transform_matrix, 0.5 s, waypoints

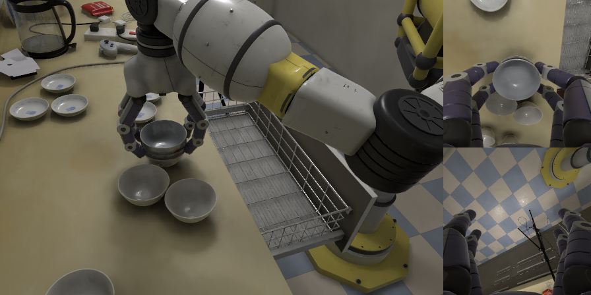R 334 -647 1174, 0 0 -100, 0 100 0, 202, tips 29 -117 235, 29 116 235, -29 116 235, -29 -116 235. L 774 597 957, 0 0 -100, -91 -42 0, 86, tips 30 55 234, 29 -57 234, -29 -58 234, -29 55 234. Camera 525 1184 1492, 13 -74 -66, -97 -24 7
right matrix: -1.000 0.000 0.001 0.334 0.000 1.000 0.001 -0.647 -0.001 0.001 -1.000 1.174; gripper: 0.202; thumb: 0.029 -0.117 0.235; index: 0.029 0.116 0.235; middle: -0.029 0.116 0.235; ring: -0.029 -0.116 0.235
left matrix: 0.416 -0.910 -0.002 0.774 -0.910 -0.416 0.000 0.597 -0.001 0.002 -1.000 0.957; gripper: 0.086; thumb: 0.030 0.055 0.234; index: 0.029 -0.057 0.234; middle: -0.029 -0.058 0.234; ring: -0.029 0.055 0.234

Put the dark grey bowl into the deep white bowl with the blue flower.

right matrix: -1.000 0.000 0.000 0.334 0.000 1.000 0.000 -0.647 0.000 0.000 -1.000 1.174
left matrix: 0.419 -0.908 0.002 0.774 -0.908 -0.419 -0.001 0.597 0.002 -0.001 -1.000 0.954; gripper: 0.106; thumb: 0.030 0.068 0.234; index: 0.029 -0.068 0.235; middle: -0.029 -0.070 0.234; ring: -0.029 0.068 0.234
